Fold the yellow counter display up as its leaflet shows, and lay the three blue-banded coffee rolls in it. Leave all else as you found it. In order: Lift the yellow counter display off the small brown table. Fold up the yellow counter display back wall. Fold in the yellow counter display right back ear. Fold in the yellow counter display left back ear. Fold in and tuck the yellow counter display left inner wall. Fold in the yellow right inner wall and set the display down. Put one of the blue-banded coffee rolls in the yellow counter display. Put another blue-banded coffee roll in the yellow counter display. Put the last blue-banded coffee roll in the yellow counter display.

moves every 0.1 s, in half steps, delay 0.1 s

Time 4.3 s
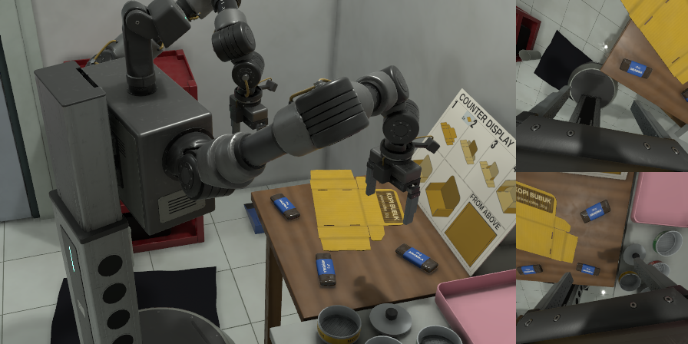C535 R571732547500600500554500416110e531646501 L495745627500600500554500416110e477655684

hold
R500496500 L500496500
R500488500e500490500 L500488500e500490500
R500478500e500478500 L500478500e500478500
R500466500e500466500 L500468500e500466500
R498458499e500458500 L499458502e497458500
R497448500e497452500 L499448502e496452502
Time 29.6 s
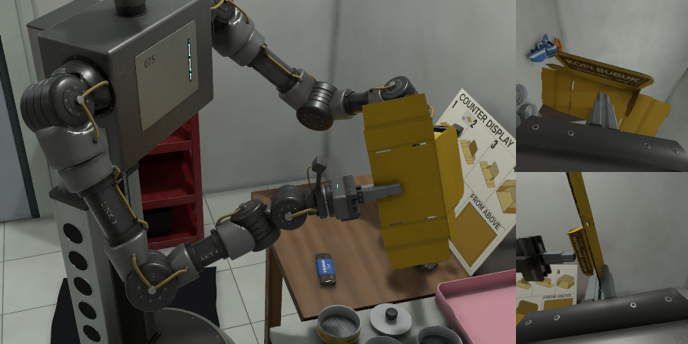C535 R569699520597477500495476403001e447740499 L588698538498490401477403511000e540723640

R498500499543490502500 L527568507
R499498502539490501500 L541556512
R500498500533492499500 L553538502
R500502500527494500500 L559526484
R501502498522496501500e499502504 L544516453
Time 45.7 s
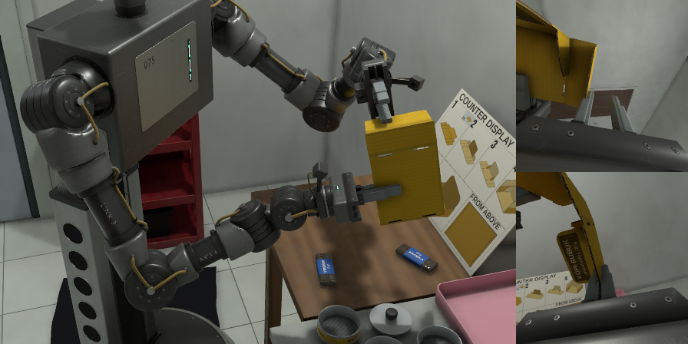C535 R569699520597477501498489401001e447741500 L559662531498490401477403510030e544718632

R499500502404522499500 L513516597499500502500
R499500502398524500500e510480455 L524526589499500502505
R500500500398524500500 L534548562
R500500497406522500500 L539568531498500499510
R500500497428516500500 L538572503
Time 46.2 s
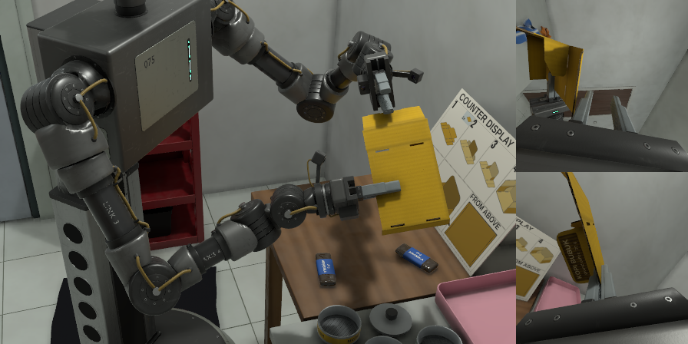C535 R569698520597478500481419445001e449737491 L565670550498489401478403511040e540722649

R500500500451510499500 L529568487
R500498500476506499500 L519558487
L512552497
R499498502503500500500 L510546503
R499498502508496499500 L509542502
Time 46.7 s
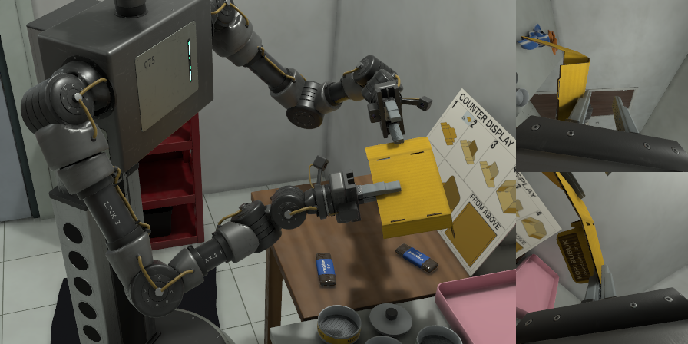C535 R569699520598478500479406473001e451734488 L571686549498488401477403512040e534728651

R500498500518496499500 L510542497
R500500497526494499500 L510546493
R500500500530494500500 L509542484
R500500500530494500500 L505530479
R499498502532492501500 L503518472
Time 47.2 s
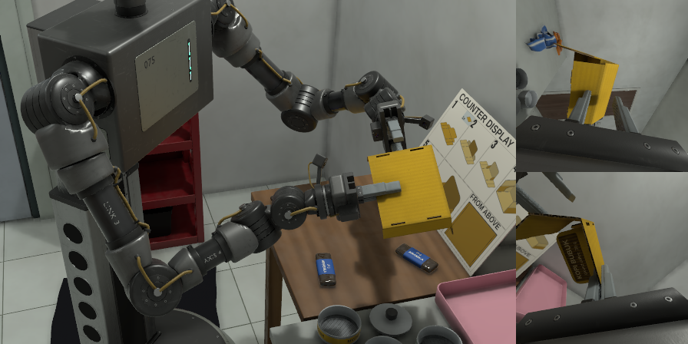C535 R569699520597478500480413456001e450735489 L574696547498488401478403512040e531730651

R499498502532492501500 L501508471
R500500500520494500500 L501500478
R500500500508498499500
L500500500
R499500502
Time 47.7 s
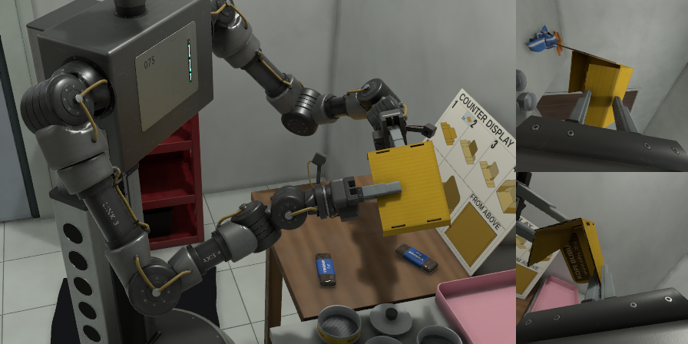C535 R569698520597477500482422440001e449737491 L574698542498489401477403512040e531731647

hold
R498500499503500500500 L498496499
R500500500524494501500 L495478489
R500500500552488501500 L491458478
R499500502564484500500 L486448468
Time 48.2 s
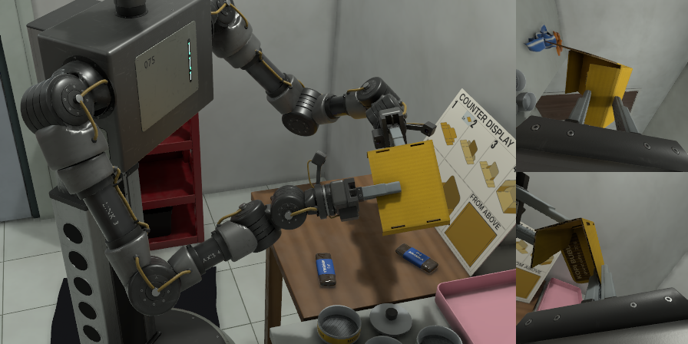C535 R569698520597478500484429431001e449737492 L573695541498489401478403511040e532730647

R499500502564484500500 L487450461502500501500
R499500502556486501500e497506515 L489456455
R499500502546488502500 L492462454
R500500500540490500500 L492466457
R500500503537492500500 L493470462501500498495
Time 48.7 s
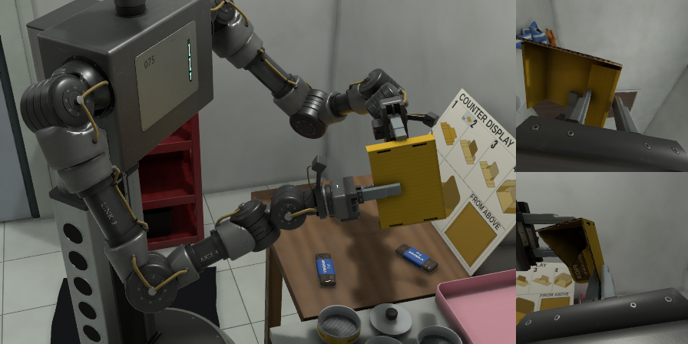C535 R569699520597478500494472404001e447740497 L571684531498490401478403510040e536726637

R500498503527494500500 L493472472
R499500502514496501500 L495478484500500500460
R500502500506498499500 L496486492
hold
hold
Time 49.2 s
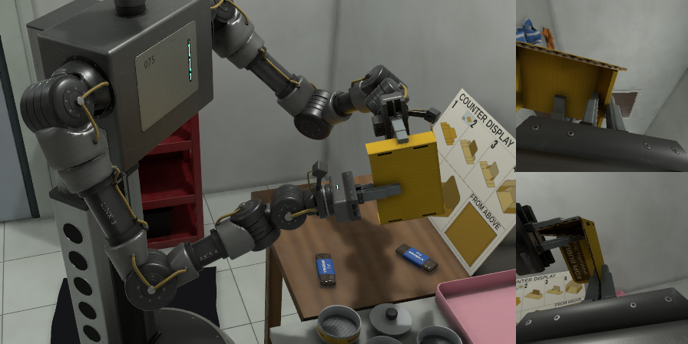C535 R569698520597477500498490401001e447741500 L569679526498491400478403509013e539723631

hold
hold
R499498502499500502529
hold
R500498500500500500500
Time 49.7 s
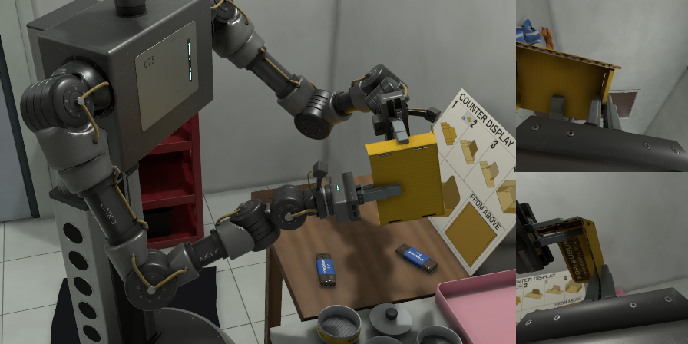C535 R569699520598478500498490401001e447741500 L569679526498490401478403510006e539723631

hold
hold
hold
R497500500
R483504500
R464508501 L499502502501500498500
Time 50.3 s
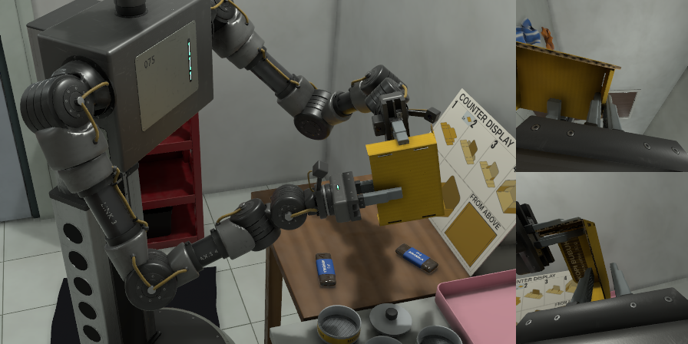C535 R569698520597478500498490401030e447741500 L569679526498490401478403510006e539723631

R441514499 L500518507506500495500
R427516498 L501540516517498487500
R418518500 L501572528531494478500
R420516501 L500598537544490468500
R433514500 L495616544554488463500
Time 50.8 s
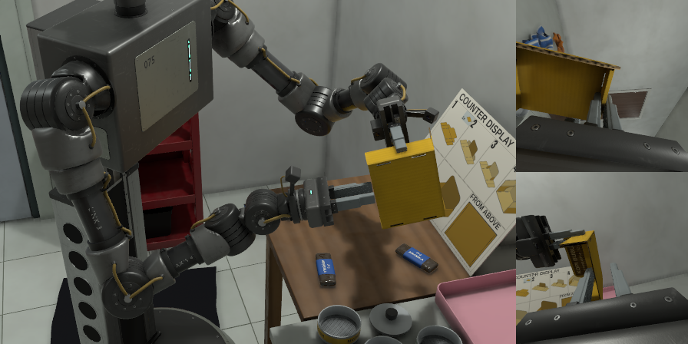C535 R554702520598478500498490401030e433745499 L570687529500501400469405499006e540723636

R453510500 L488620546560490465500
R476506499 L480624555567496472500
R493502500 L472620561569502484500e545440540
L472618571570506492500e561412542
L471618580570510496500e564396535
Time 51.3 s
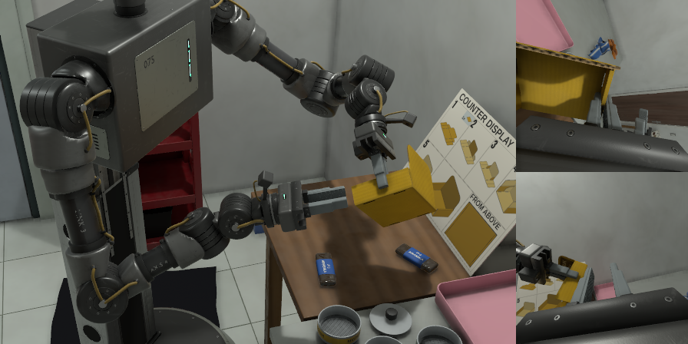C535 R543704520597478500498490401030e423748498 L566717542511551415447430451006e545716650

L468616584567514500500e557396514
L468614584566516501500e549406491
L470612585565518503500e541416471
L471610588565520503500e534428453
R500500500 L473604584563520502500e526442437
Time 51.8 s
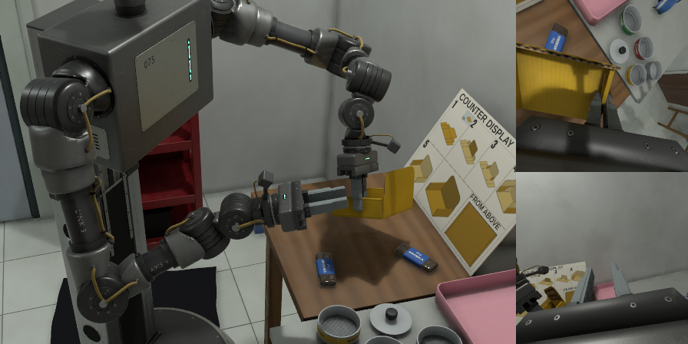C535 R543704520597478500498490401030e423748498 L558748563505590457439468428006e559692652

L475592578556518501500e516462427
L479570562544514500500e510472435
L488548543530508500500e506480452
L495522521516504499500
L497508508
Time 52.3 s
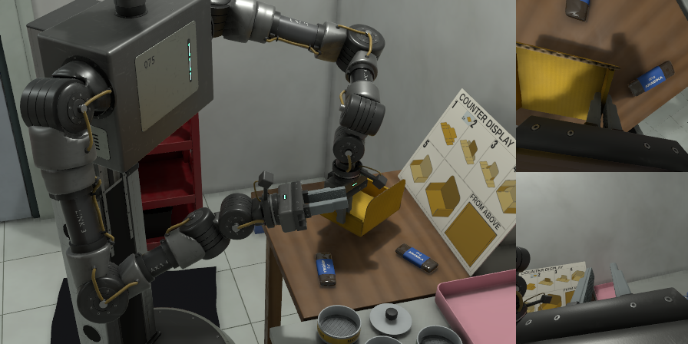C535 R544704520597478500498490401030e423748499 L553769580501600498429499429006e563682638

hold
hold
hold
L500516500500500500505e500498493
L500536500e500500490
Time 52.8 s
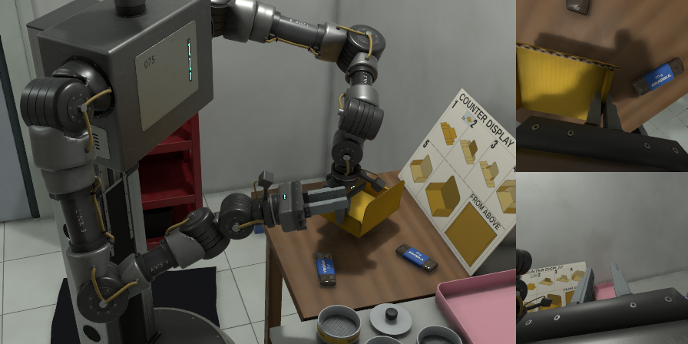C535 R544704520597478500498490401030e423748498 L552770581501600500429501430006e563682636

L500550497e495514489
L501554498
L500544500
L499528502500500500500
L497520500
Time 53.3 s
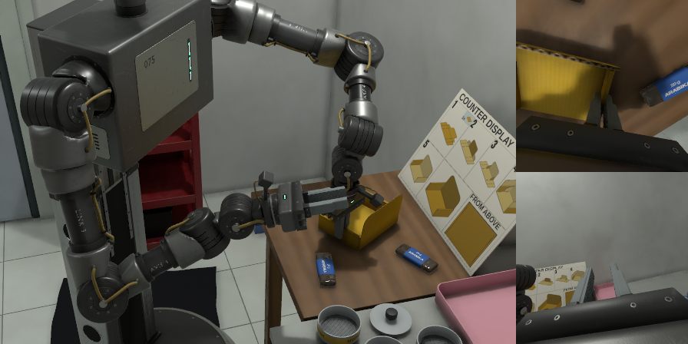C535 R543704520597477500498490401030e423747498 L553781581501600501429501430007e562686634

L497522500502500501505
hold
hold
L500506500499500502500
L499502502
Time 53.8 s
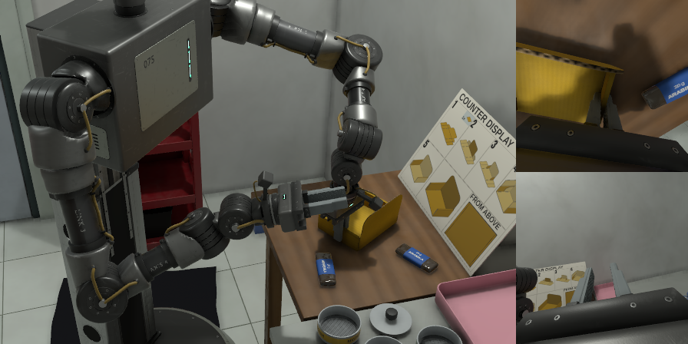C535 R543704520597478500498490401030e423748498 L552783581501600501429501430007e561687634

L499500502
hold
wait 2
L500500500500500500522
hold
hold
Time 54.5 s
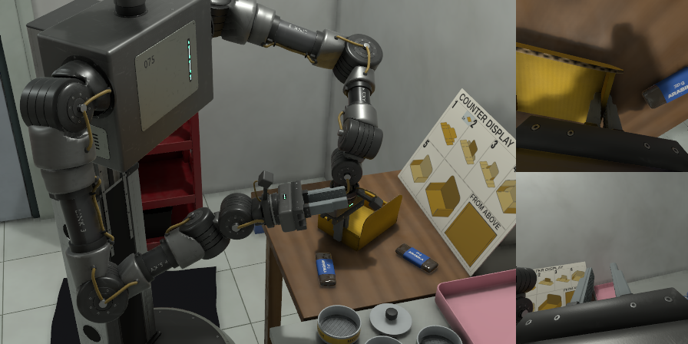C535 R543704520597478500498490401030e423748498 L552783581500600500429501430007e561687634

hold
L500500500
hold
L500494500
L500482500
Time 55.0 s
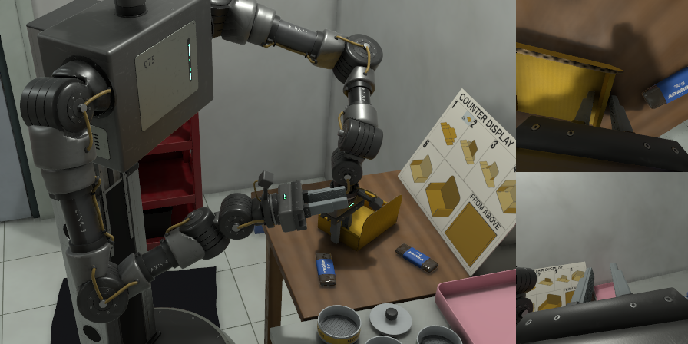C535 R544704520597478500498490401030e423748498 L552783581500600500429501430029e561687634

L500460497
L498438496498504499500e515446496
L490432483497512500500e517434487
L480442463493526502500
L468464439492542504513
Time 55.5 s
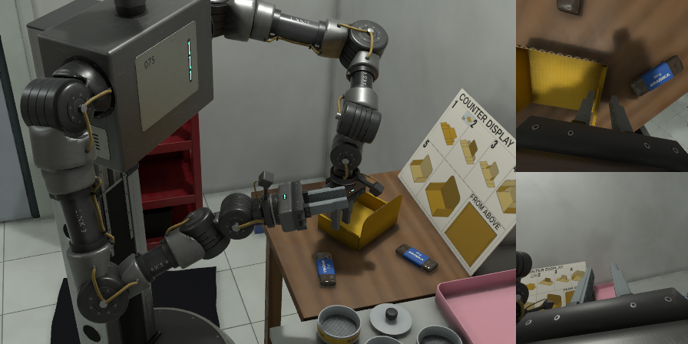C535 R544704520597478500498490401030e423748498 L551770579500600499425499434029e564678634

L462486420493558502500
L462500410498566499538
L466504411504566498500
L474504424508556496500e474486397
L484502444506542495500
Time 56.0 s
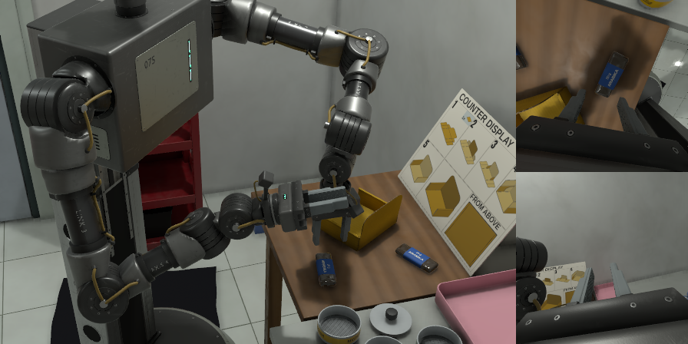C535 R544704520597478500498490401030e423748498 L542768558498600498402498481065e561675615

L494500468502524497500
hold
hold
L500500500500500500500
L498500499
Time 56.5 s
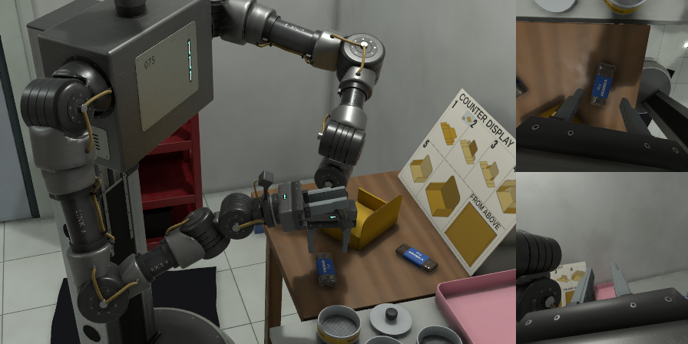C535 R544704520597478500498490401030e423748498 L541768552500600500400500496067e558673604

L498504499
L500518500
L500536500
L500558500
L500566500500502500500
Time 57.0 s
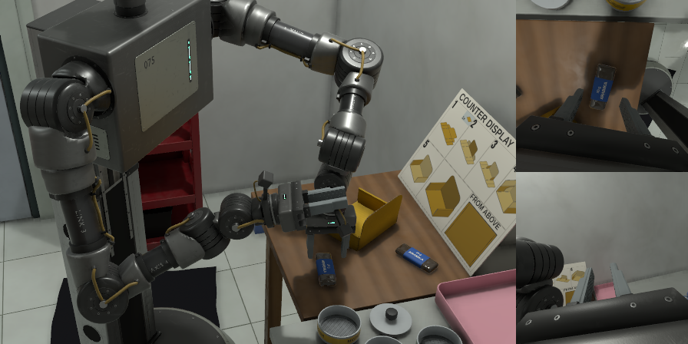C535 R544704520597478500498490401030e423748498 L541773552500600500400500496067e557676604

L500558500
L500536500
L500516500
hold
L500500500
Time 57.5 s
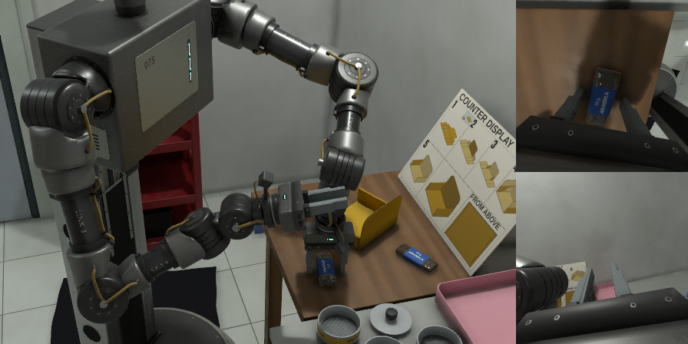C535 R544704520597478500498490401030e423748498 L541784552500600500400500497067e555684603

L500500500500500500466
hold
L500500500
hold
hold
hold
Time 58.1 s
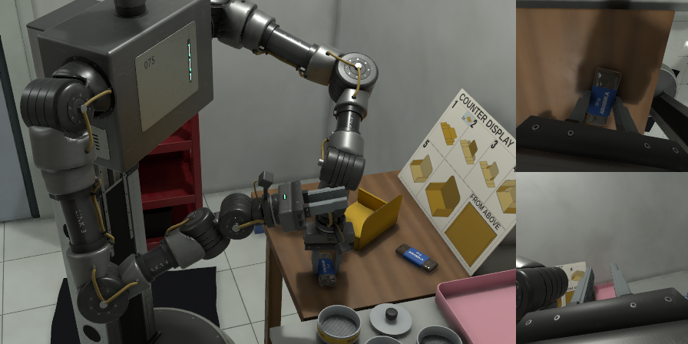C535 R544704520597478500498490401030e423748498 L541784552500600500400500497039e555684603

hold
L500500500500500500490
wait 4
L500486500
L502468504500498500500
L507450520500494500500
L512442541502486501500e526458542
L520448574504476505500e532462568
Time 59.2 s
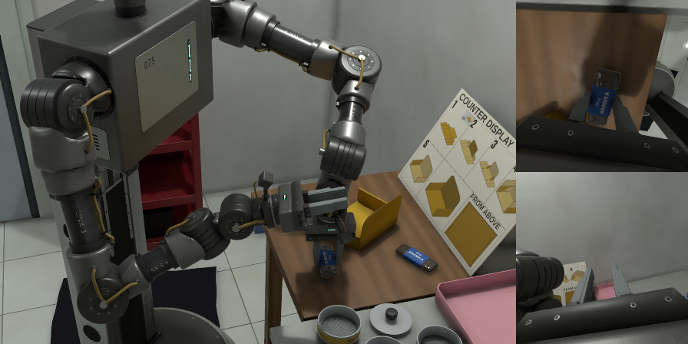C535 R543704520597478500498490401030e423748498 L542776555500600500400500494039e556681605

L525458601505466506500e533472596
L534472616504460508500e531480617
L541480620504456505500e523482624
L556488613502454501500e513488621
L572494605501452498500e505488615
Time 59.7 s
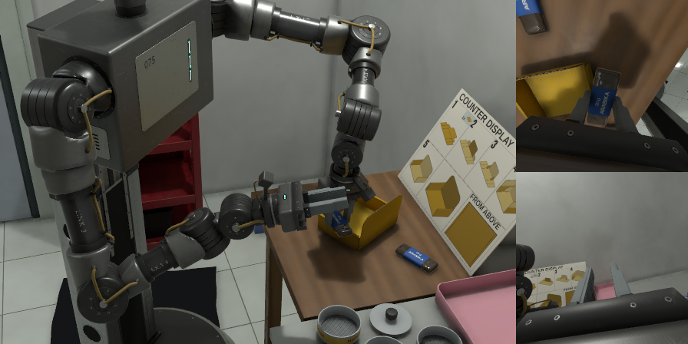C535 R544704520597478500498490401030e423748498 L550768581495600502408496462039e564674630

L584498592499454494500e499488596
L586500578500458493500
L570502554500470493500
L548502535499480494500
L525500516500490497500
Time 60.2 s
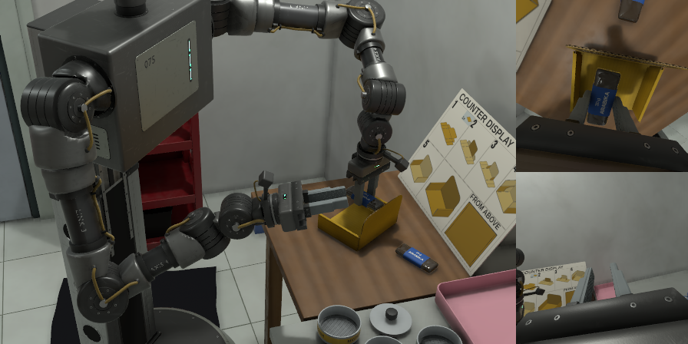C535 R544704520597478500498490401030e423748498 L570768601499600501426500433039e564671653

hold
hold
hold
L501522498
L504546495
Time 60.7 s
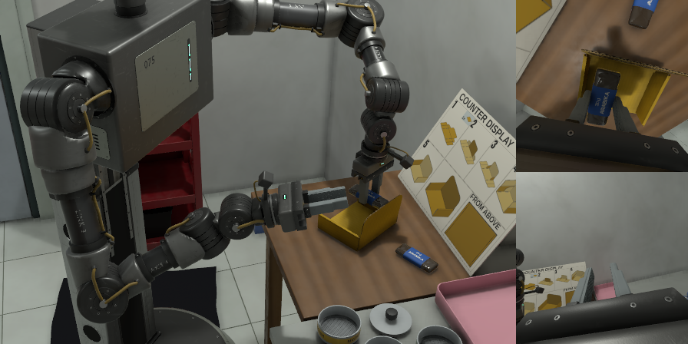C535 R544704520597478500498490401030e423748498 L572768602500600500428500430039e564671655

L506566492498500499500
L507570490
L505552496
L501528498501500498510
L500510500500500500506
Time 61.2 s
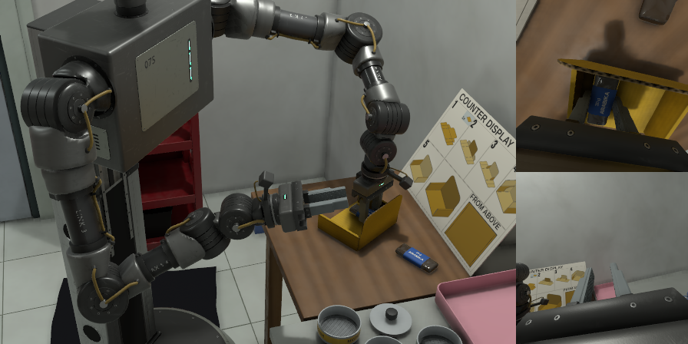C535 R544704520597478500498490401030e423748498 L573783600500600500428500430039e563680651

hold
L500500500
hold
hold
L500500500
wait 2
L500486500
L497468500e505476506
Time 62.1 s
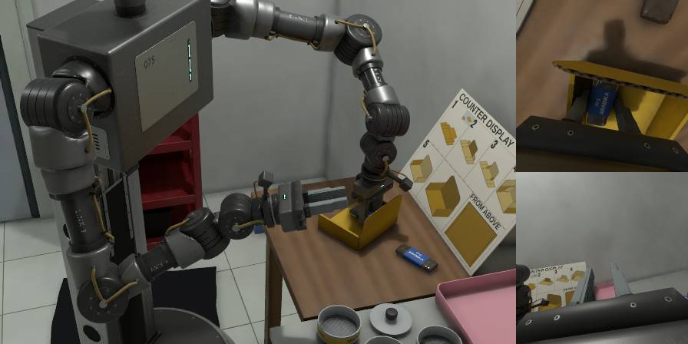C535 R544704520597478500498490401030e423748498 L573783600500600500428500430045e562681650

L492444501e507462515
L479432505501504498500e506458519
L453438513504510498500e503464522
Re502496491 L423458520504516498506e499478522
L395482525503518500500e497496520
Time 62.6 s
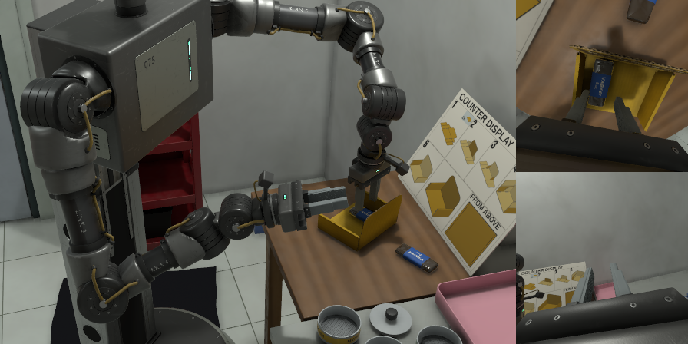C535 R544704520597478500498490401030e423748498 L568771601501600501426501433045e564673654

L381496524499518502517e494512518
L372504525498516503500e495520511
L373502524498514503500e498520499
L375502525499516502500e506510472
L385500525499518502500e506508455
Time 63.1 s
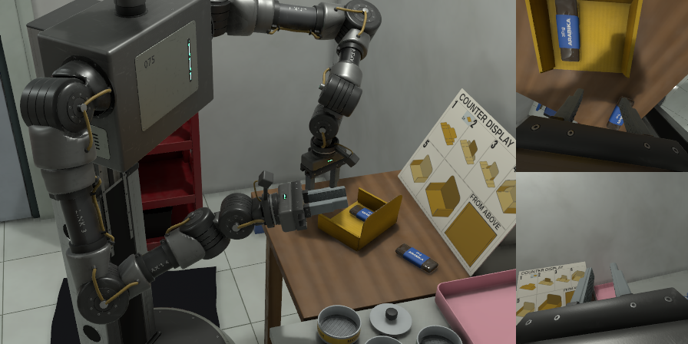C535 R544704520597478500498490401030e423747497 L539768608501600500417501444066e563675658

L416498520502514501500
L442498515502510501500e504508458
L471500509e502502474
hold
hold
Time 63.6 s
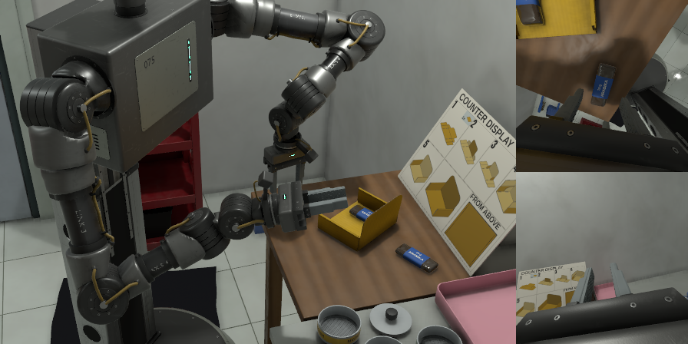C535 R544704520597477500498490401030e423747497 L519768612501600500411501453066e564677647

L500500500
hold
L498510499
L500526500500502500500
L501546498502504501500
L501562498
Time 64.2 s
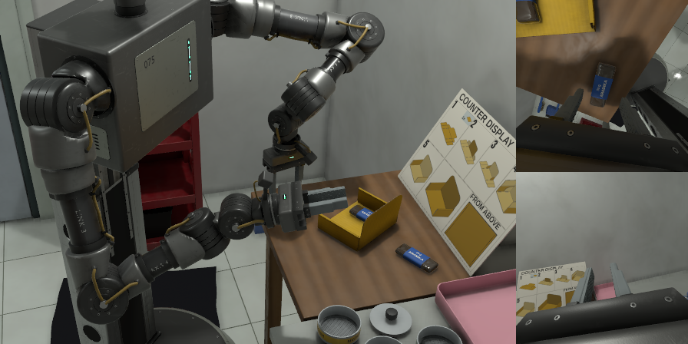C535 R543704520597478500498490401030e423747497 L519771612500600500411500454066e563679648

L501562498500502500500
L500546500
L500526500
L499510502
hold
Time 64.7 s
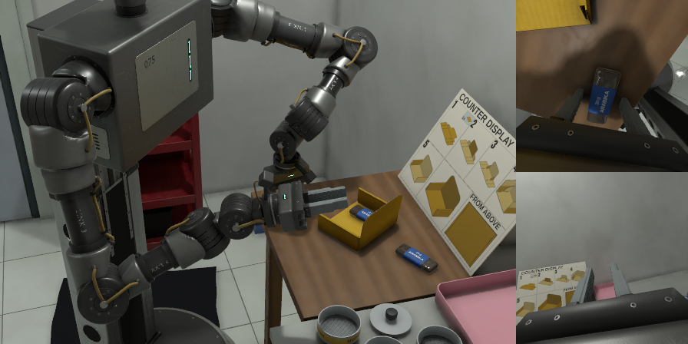C535 R544704520597478500498490401030e423747497 L519783612500600501410500456066e560689651

hold
L500500500500500500466
hold
hold
L498500499
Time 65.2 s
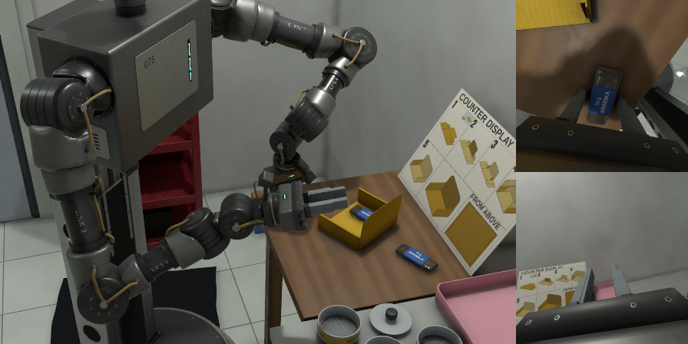C535 R544704520597478500498490401030e423747497 L519784612500600500410500455049e560689651

hold
hold
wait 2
L500486500500500500490
L504470498
L519450491498496499500
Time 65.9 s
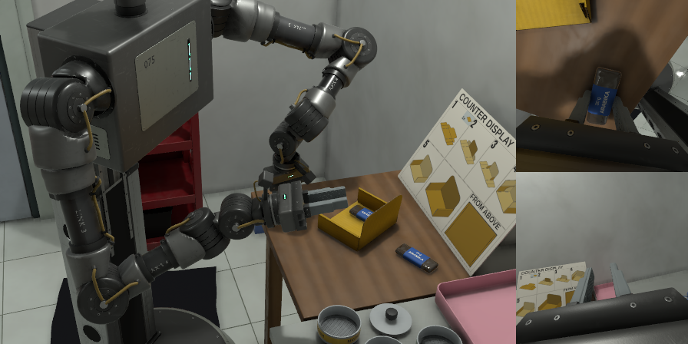C535 R544704520597478500498490401030e423747497 L519783612500600500410500455039e560689651

L537442483498492499500e518440499
L568446468498486499500e516434505
L592458456500482500500e512440504
L608472448500478500500e509454504
L613482447500476500500e506466492
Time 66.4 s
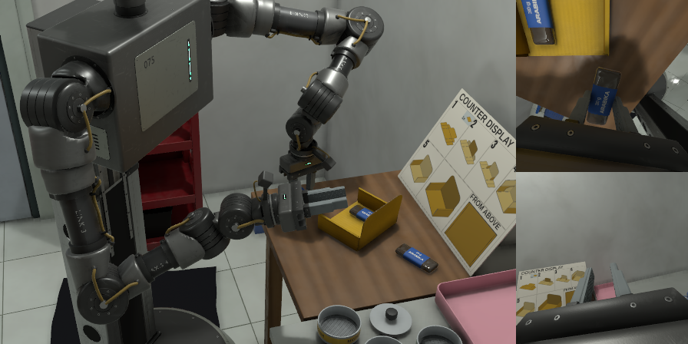C535 R543704520597478500498490401030e423747497 L532770606501600499415500448039e564675651

L609492449500476500500e505480484
L603496451500478500500e505486474
L580498462500482500500e503494472
L552498473500488500500e503494480
L527498487
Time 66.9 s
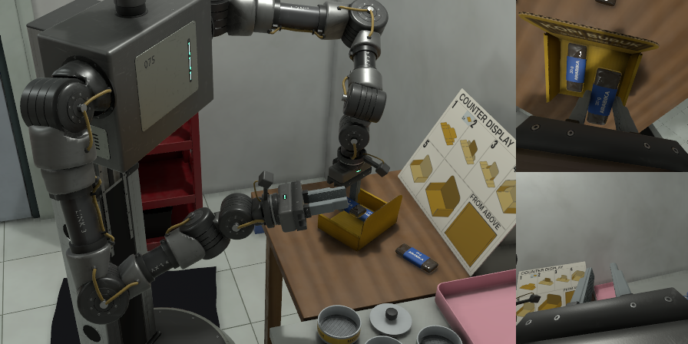C535 R544704520597478500498490401030e423747497 L558768594500600500427500432039e565669647

hold
hold
hold
hold
L501520498
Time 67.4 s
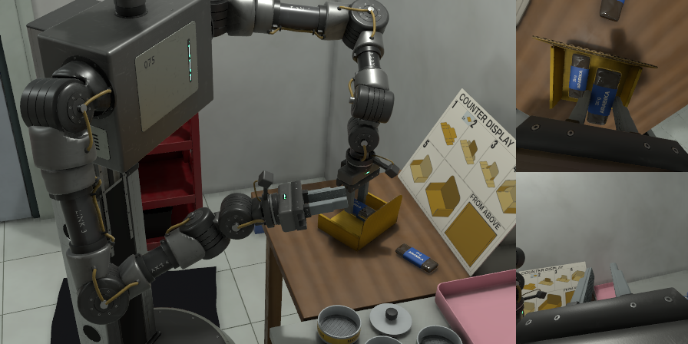C535 R544704520597478500498490401030e423747497 L562768592500600500428500430039e565669645

L505540496
L508560496
L510568497
L514556505
L519532514
